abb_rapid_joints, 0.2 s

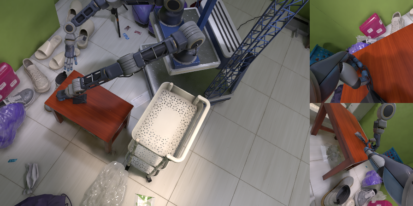R joints 30 103 62 48 -27 44 -88, 827 -96 375, 4 13 -99, 31 94 13, 24, tips 47 87 62, 22 120 82, 4 127 89, -14 121 82. L joints 13 98 29 38 -30 14 -11, 916 142 349, 0 -1 -100, -98 22 0, 7, tips 15 -25 90, 15 -52 91, 6 -37 62, -8 -34 55. Torso joints 257. Camera 794 878 1842, -25 -35 -90, -95 28 16
T_ROB_R: MoveAbsJ [29.7,103.0,62.2,47.6,-27.1,43.9,-87.5], vmax, fine, tool0;
T_ROB_R: g_MoveTo 23.9;
T_ROB_R: Set_thumb [46.7,87.0,62.1];
T_ROB_R: Set_index [22.2,120.3,81.5];
T_ROB_R: Set_middle [3.9,126.7,88.6];
T_ROB_R: Set_ring [-14.5,121.2,82.1];
T_ROB_L: MoveAbsJ [13.3,97.6,29.2,37.6,-29.6,13.7,-11.0], vmax, fine, tool0;
T_ROB_L: g_MoveTo 6.5;
T_ROB_L: Set_thumb [14.8,-25.4,90.4];
T_ROB_L: Set_index [14.9,-52.2,90.8];
T_ROB_L: Set_middle [5.6,-36.8,62.3];
T_ROB_L: Set_ring [-8.3,-33.7,55.4];
Set_torso [256.9];

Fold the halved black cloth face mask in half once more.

T_ROB_R: MoveAbsJ [29.7,103.0,62.2,47.7,-27.1,43.9,-87.5], vmax, fine, tool0;
T_ROB_R: g_MoveTo 24.2;
T_ROB_R: Set_thumb [46.7,87.0,62.0];
T_ROB_R: Set_index [22.2,120.2,81.6];
T_ROB_R: Set_middle [3.9,128.7,85.5];
T_ROB_R: Set_ring [-14.4,121.3,82.0];
T_ROB_L: MoveAbsJ [12.8,98.3,29.2,36.2,-29.6,14.8,-11.2], vmax, fine, tool0;
T_ROB_L: g_MoveTo 6.9;
T_ROB_L: Set_thumb [14.2,-26.6,90.0];
T_ROB_L: Set_index [14.8,-54.7,92.2];
T_ROB_L: Set_middle [5.6,-36.9,62.5];
T_ROB_L: Set_ring [-8.3,-34.0,55.2];
